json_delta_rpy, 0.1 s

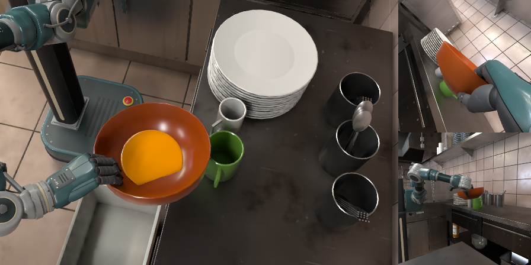R 323 -531 625, 53 32 -78, 43 69 58, 0, tips 16 45 123, 20 58 124, 5 57 124, -12 57 121, -27 63 109. Camera 505 -822 1485, -2 45 -89, 98 20 8

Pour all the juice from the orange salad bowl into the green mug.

{"arm": {"position": {"x": 20.8, "y": -4.9, "z": 8.0}, "rotation": {"roll": -2.0, "pitch": -2.0, "yaw": -2.9}}}
